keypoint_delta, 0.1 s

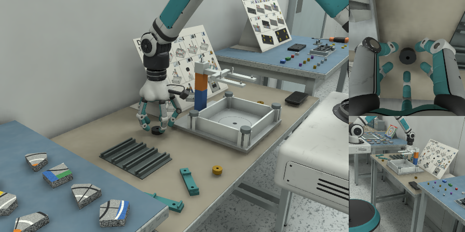R -54 434 880, 0 100 0, -100 0 -6, 62, tips 0 -39 146, 37 -12 147, 23 32 147, -23 32 146, -37 -12 146. Base. Camera 471, 0 42 91, 100 0 0

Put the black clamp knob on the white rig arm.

R501512499495500502504500503t500500500i500500500m500500500r500500500l500500500 B500500500
